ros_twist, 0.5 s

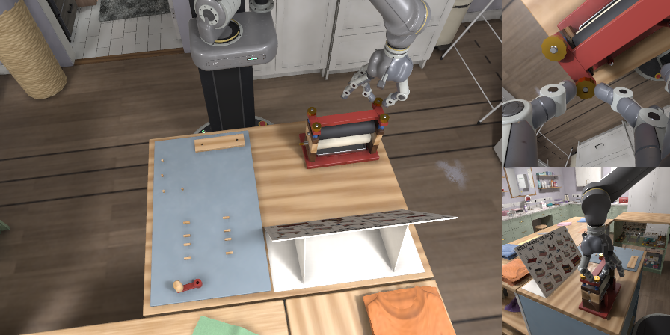R 423 440 204, 0 1 -100, -61 -79 0, 21, tips 0 -24 176, 30 95 176, 0 20 178, -30 95 176. Base. Camera 1158 -5 1055, -54 4 -84, 13 99 -4

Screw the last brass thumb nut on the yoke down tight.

twist: {linear: {x: -0.001, y: 0.000, z: 0.000}, angular: {x: 0.00, y: 0.00, z: -0.09}}
gripper: {position: 0.027}
thumb: {thumb_x: 0.000, thumb_y: -0.028, thumb_z: 0.007}
index: {index_x: 0.000, index_y: 0.000, index_z: 0.000}
middle: {middle_x: 0.000, middle_y: 0.034, middle_z: 0.010}
ring: {ring_x: 0.000, ring_y: 0.000, ring_z: 0.000}
cmd_vel: {linear: {x: 0.000, y: 0.000}, angular: {z: 0.000}}
